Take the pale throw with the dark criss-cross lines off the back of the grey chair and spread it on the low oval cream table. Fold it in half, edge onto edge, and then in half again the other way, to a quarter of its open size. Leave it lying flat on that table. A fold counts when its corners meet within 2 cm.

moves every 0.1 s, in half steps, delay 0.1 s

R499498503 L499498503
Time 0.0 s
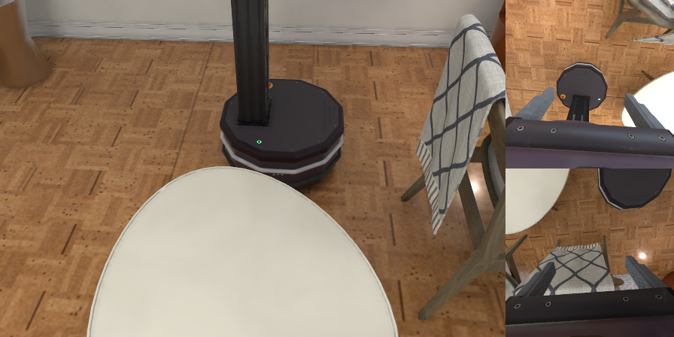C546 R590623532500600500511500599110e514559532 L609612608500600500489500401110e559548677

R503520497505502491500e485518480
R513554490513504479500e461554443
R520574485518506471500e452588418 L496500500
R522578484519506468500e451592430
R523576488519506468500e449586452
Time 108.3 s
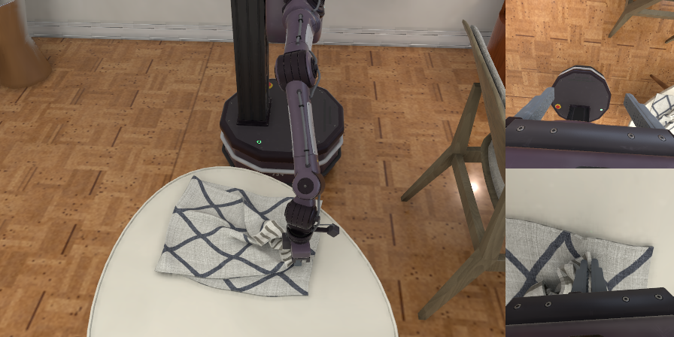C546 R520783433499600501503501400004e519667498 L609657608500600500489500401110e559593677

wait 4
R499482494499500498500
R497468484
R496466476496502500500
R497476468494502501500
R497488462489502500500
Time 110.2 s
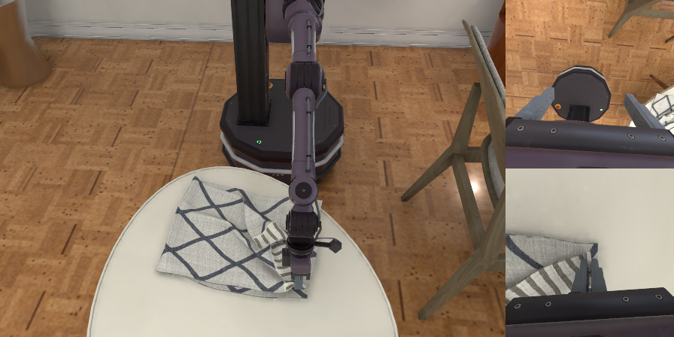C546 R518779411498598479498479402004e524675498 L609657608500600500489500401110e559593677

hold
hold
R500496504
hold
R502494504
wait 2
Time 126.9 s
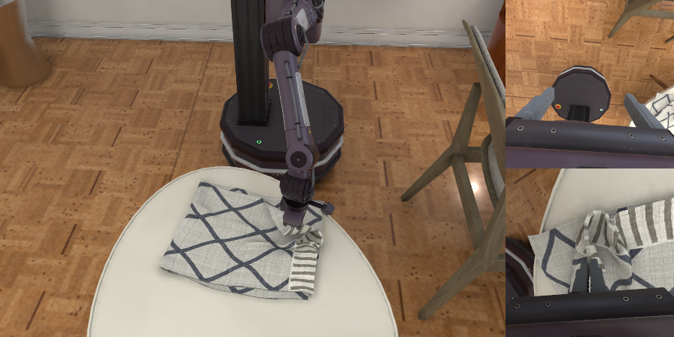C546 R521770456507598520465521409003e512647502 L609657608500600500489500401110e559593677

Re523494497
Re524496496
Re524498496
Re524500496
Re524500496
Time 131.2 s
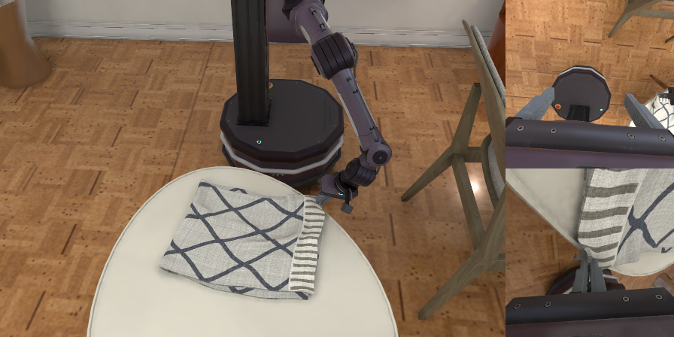C546 R540782487456586527410457491003e541658499 L609657608500600500489500401110e559593677

hold
R498496501500500500510
R500494500500500500519
R500494500
R501492502500500500522
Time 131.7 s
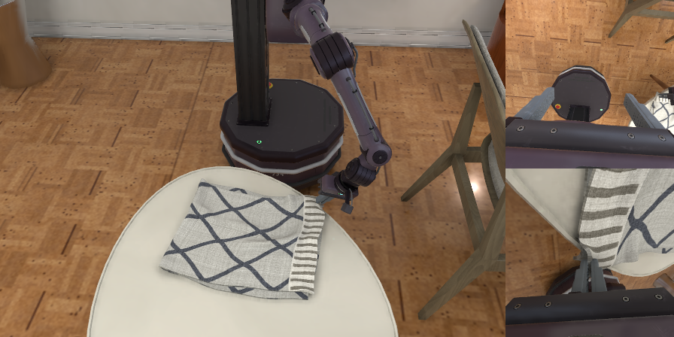C546 R540782487457586527410458491017e540658499 L609657608500600500489500401110e559593677

R501492502
R501492502
hold
hold
hold
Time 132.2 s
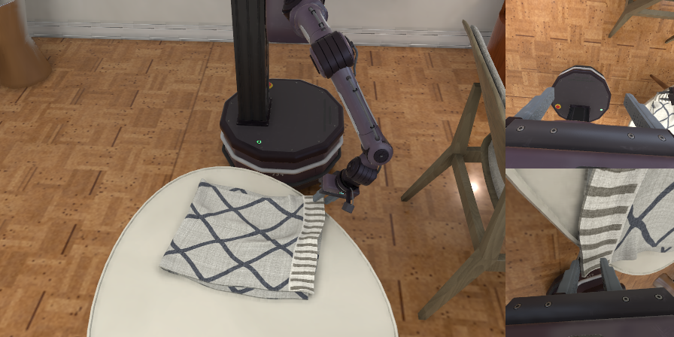C546 R541780487457586527410458491032e540657499 L609657608500600500489500401110e559593677

R519478494495492489500e502468506
R535458485493482479500e496438510
R523444484492478477500e487422516
R496442486492478477494e479416522
R476452475492480475500e472424525
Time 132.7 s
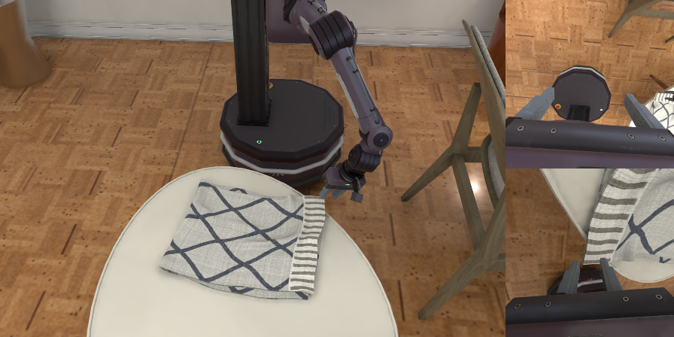C546 R545770484469594516406472478032e538640503 L609657608500600500489500401110e559593677

R460470456492478475488
R451486440491476473500
R447492436491476473482
R445494432491476473500
R445496432491476473500
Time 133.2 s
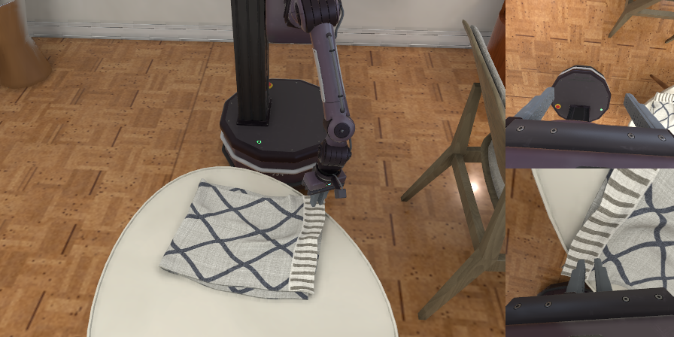C546 R532765467491600504409493459014e529630506 L609657608500600500489500401110e559593677

R458498453493484479500
R481498482496494491500
R497496497499498498500
hold
R498498501
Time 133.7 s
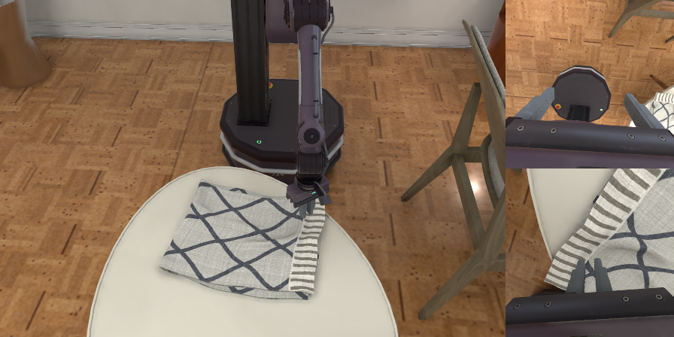C546 R527765461500600501412500452014e526631506 L609657608500600500489500401110e559593677

R471502493496502502500
R427504481493502505503
R402504474492502506500
R395506473492502506497
R394506471492502506500
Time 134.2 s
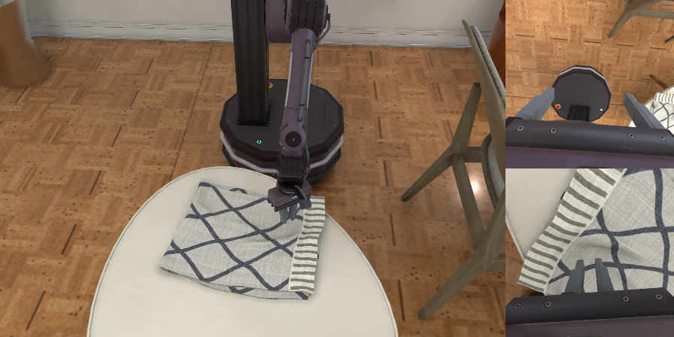C546 R508767456496600495412494453017e523635505 L609657608500600500489500401110e559593677

R394504471490502507493
R394504471490502507500
R395504473490502507500
R395504473490502507500
R394504471489502505500
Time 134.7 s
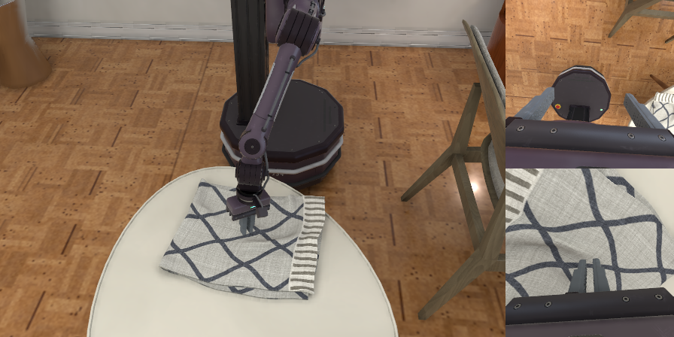C546 R478768447489599486411484456009e519645501 L609657608500600500489500401110e559593677

R392506472489502505500
R392504470490500507503e496612484
R410502471490500507503
R431502481493500505503
R438504487495502504503
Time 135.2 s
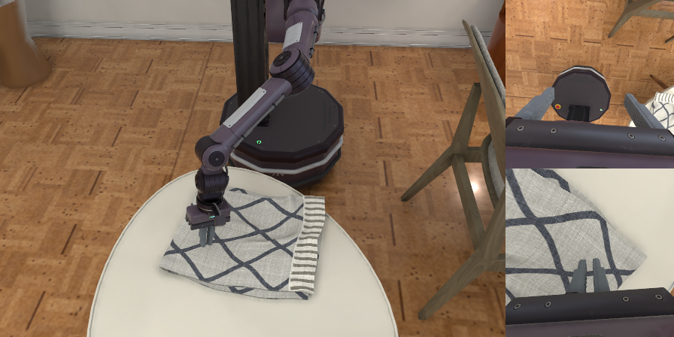C546 R452770439484596478412476458009e516674499 L609657608500600500489500401110e559593677

R439508489494502502503
R448524490494502502496
R457530492
R476524495496500502500
R493518499
